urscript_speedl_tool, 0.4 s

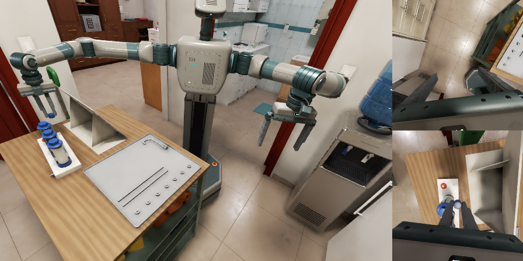R -705 533 784, 1 100 0, 81 -1 58, 24. L 350 429 520, 0 100 0, -99 0 11, 128. Base. Camera 727, 5 60 80, 100 -8 0

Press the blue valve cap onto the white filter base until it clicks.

speedl(in_tool([0.065, -0.043, 0.187, 0.00, 0.00, 0.00]), a=5) # right
rq_move(227) # right
speedl(in_tool([0.000, 0.000, 0.000, 0.00, 0.00, 0.00]), a=5) # left
rq_move(0) # left
set_base([0.000, 0.000, 0.000])
